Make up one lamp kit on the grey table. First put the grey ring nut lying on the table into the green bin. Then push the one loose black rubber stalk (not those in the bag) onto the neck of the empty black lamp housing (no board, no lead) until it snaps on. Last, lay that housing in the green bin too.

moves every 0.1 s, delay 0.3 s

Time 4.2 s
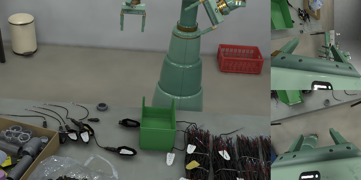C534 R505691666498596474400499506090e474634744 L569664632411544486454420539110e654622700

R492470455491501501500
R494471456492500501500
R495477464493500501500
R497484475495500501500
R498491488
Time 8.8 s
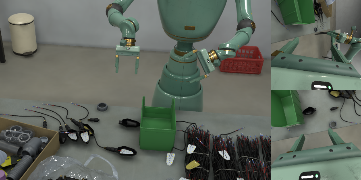C534 R500733634497590456400499506080e481693726 L569725632411544486454420539110e653698703

hold
R500499501
L500499500
Re499503499 L500499500e502504499
Le503506499
hold
Re498504498 Le504505498
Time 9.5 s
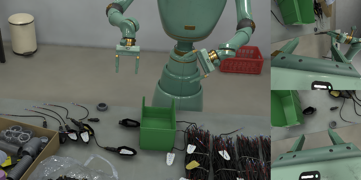C534 R500733634497590456400499506080e481694726 L569725632411544486454420539110e653699703

Re498506497 Le505508498
Re497508497 Le505510497
Re497507497 L500498500e505509497
R500499500e497508497 Le505509497
Re497508496 Le505510496
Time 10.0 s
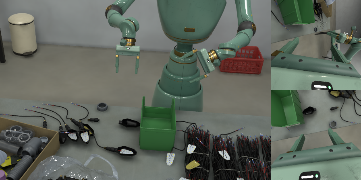C534 R500733634497590456400499506080e479697725 L569725632411544486454420539110e655703701

Re497509496 Le506511495
Re496510496 Le506512495
Re496510495 Le506512494
Re496511495 Le506513494
Re496511494 Le506513493
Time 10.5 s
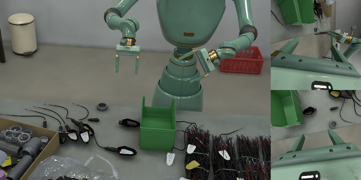C534 R500733634497590456400499506080e478702723 L569724632411544486454420539110e658708699

Re496512494 Le506514492
R500499501e495512493 Le506514492
R500499501e495512493 Le506514491
Re495512492 L500498501e506514491
Re495512491 Le505514490
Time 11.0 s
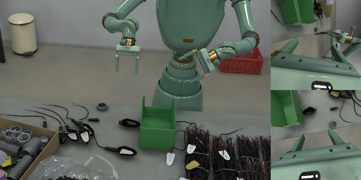C534 R500733634497590456400499506080e475708720 L569725632411544486454420539110e661715695

R500499500e495511491 Le505515490
Re495511491 Le505514490
Re495511491 Le504513489
Re495510491 Le504513489
Re494509491 Le504513489
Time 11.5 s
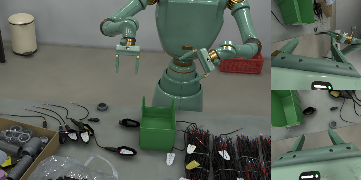C534 R500733634497590456400499506080e472714716 L569724632411544486454420538110e664723690

Re494509491 Le504513489
Re495509491 Le503513488
Re495509491 Le503513488
Re495508491 Le503512488
Re495507491 Le502512488
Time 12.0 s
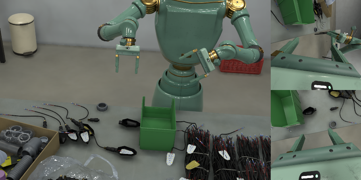C534 R500733634497590456400499506080e469720711 L569724632411544486454420539110e666730684

Re495507491 Le502512488
Re495507491 Le502511487
Re495506491 Le502511487
Re495505491 Le501511487
Re495505492 Le501510487
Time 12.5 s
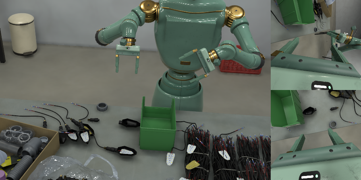C534 R500733634497590456400499506080e467724707 L569724632411544486454420539110e668736677

Re495505492 Le501510487
Re496505491 L500500501e501510487
Re496505492 Le501510487
Re496505492 Le500509487
Re496505492 Le500509487
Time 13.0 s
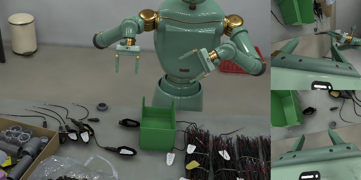C534 R500733634497590456400499506080e464726702 L569724632411544486454420539110e668741670

R500500501e497504492 Le500508487
Re497504493 Le499508487
Re497504493 Le499508487
Re498504493 Le499508487
Re498504493 Le499507487
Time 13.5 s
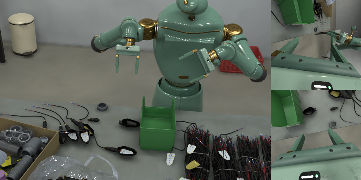C534 R500733634497590456400499506080e462729698 L569724632411544486454420539110e668746663

Re498504493 Le498507487
R500500501e499504494 L500500501e498507487
Re499503495 Le498506489
Re500503495 Le498505491
Re500503496 Le498504493
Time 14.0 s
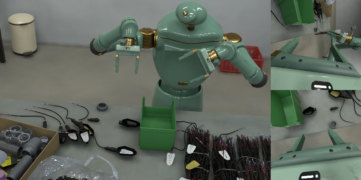C534 R500733634497590456400499506080e461731694 L569724632411544486454420539110e668749656

Re500502496 Le499504494
Re500502497 Le499503494
R500501500e500502497 Le499504494
Re500502498 Le499503495
Re500502498 Le499503496
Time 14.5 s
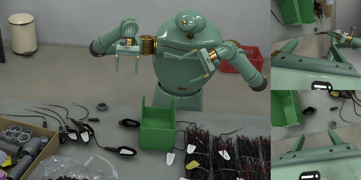C534 R500733634497590456400499506080e461732693 L569724632411544486454420539110e667751652

L500500501
Re500501498 Le500502497
hold
L500501500
hold
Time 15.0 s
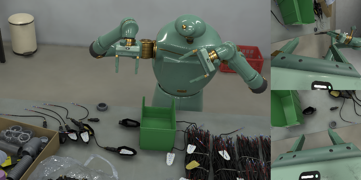C534 R500733634497590456400499506080e461733692 L569725632411544486454420539110e666752650

hold
hold
R492509500502500500500
R483518499505500500500e492509509
R472529498507500499500e489512515
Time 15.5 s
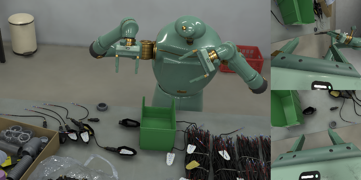C534 R500733634497590456400499506080e461733692 L569725632411544486454420539110e666752649

R465536497509500499503e488514518
R461538498509500499500e489513518
R462539498509500500495e491514514
R465540496509500500500
R471537496507500500500
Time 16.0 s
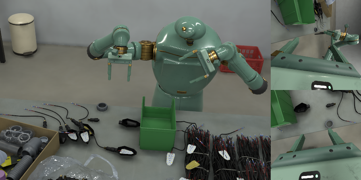C534 R487746633498594467400500506083e456739699 L569724632411544486454420539110e666752649

R481527498504500500500
R491519499502500500500
R497510499
R499503500
hold
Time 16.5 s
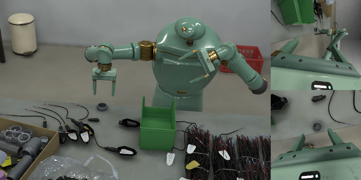C534 R473765630498598479400499505078e454747702 L569725632411544486454420539110e666753649

hold
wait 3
R501499502
hold
hold
R500499500
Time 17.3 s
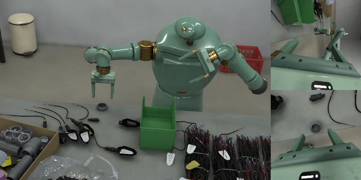C534 R472767630498598480400499505078e453747702 L569725632411544486454420539110e666753649

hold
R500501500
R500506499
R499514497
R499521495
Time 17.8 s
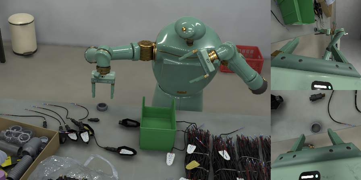C534 R472767630498598480400499505078e453747702 L569725632411544486454420539110e666753649

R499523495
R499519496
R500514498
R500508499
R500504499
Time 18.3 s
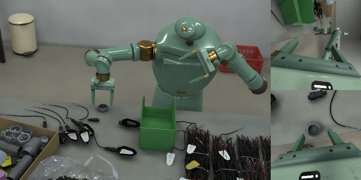C534 R472777628498598480400499505078e453751702 L569725632411544486454420539110e666753649

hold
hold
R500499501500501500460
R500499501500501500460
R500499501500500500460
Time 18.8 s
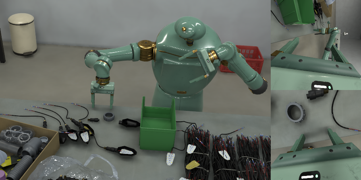C534 R472780627498598480400499505078e453752703 L569725632411544486454420539110e666753649

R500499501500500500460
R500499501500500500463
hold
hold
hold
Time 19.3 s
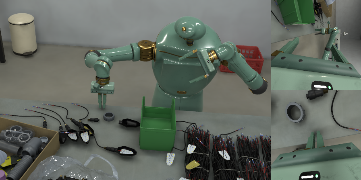C534 R472780627498598480400499506000e453752703 L569725632411544486454420539110e666753649

R502492498500500500516
R503485495500501500540
R507478489499503500532
R512476483499507500528
R517479474500512500500
R519484470500515500509
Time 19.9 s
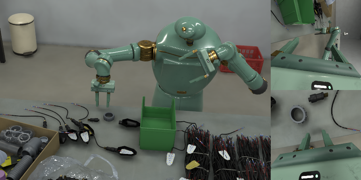C534 R473774625498598480400500508047e455750699 L569725632411544486454420539110e666753649

R516490474499514500500
R511493482499510500500
R506496491499505501500
hold
R500500501500500500500
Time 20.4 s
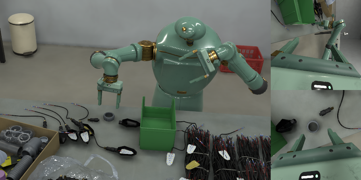C534 R481767612494598481405500530078e464744684 L569725632411544486454420539110e666753649

R500500501
hold
hold
R500504499
R499510498
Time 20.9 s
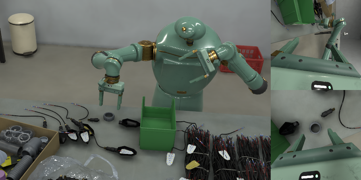C534 R482767611493598481405500531078e464744684 L569725632411544486454420539110e666753649

R499518496
R499523495
R499522495
R499518496
R499512498
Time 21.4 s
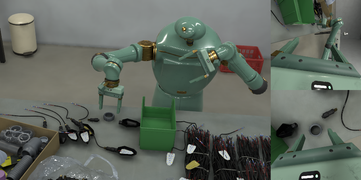C534 R482774609493598481405499531078e464748683 L569725632411544486454420539110e666753649

R500507500
hold
hold
hold
R500499500500500500460
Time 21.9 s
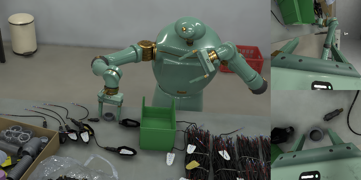C534 R481781608493598481405499531078e464751683 L569725632411544486454420539110e666753649

R500499500500500500460
R500499501499500500460
R500499501499500500460
R500499501500500500490
R501499500500500500490
R500499500500500500490
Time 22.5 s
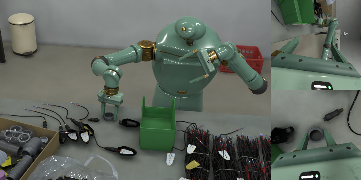C534 R481781608493598480405500531051e464751683 L569725632411544486454420539110e666753649

R500499501
hold
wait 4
R502488501
R505476500
R511463499500499500500
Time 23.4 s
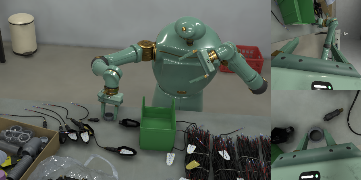C534 R481781608493598480405500531051e464751683 L569725632411544486454420539110e666753649

R516455498500498500500
R521451497500496500500
R525452496500494501500
R529456495500493501500
R533461494500493500500
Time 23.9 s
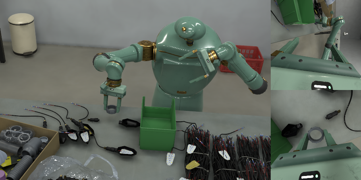C534 R487764607494598480404500529051e469740679 L569725632411544486454420539110e666753649

R538471494500493500500
R543480494499493500500
R549489493499494500500
R552495493500495500500
R551501494500495500500
